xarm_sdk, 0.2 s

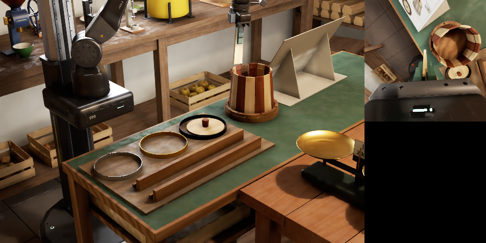R 410 470 261, -8 2 -100, 91 -41 -8, 9. Base. Camera 1838 -976 936, -70 56 -45, 64 77 -4
arm.set_servo_cartesian([409.6, 470.5, 261.5, -175.4, 0.6, 65.7])
arm.set_gripper_position(70)
base.move(0.0, 0.0, 0.0)

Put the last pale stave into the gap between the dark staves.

arm.set_servo_cartesian([421.4, 477.4, 217.7, -175.3, 0.3, 65.4])
arm.set_gripper_position(0)
base.move(-0.1, 0.1, 0.0)
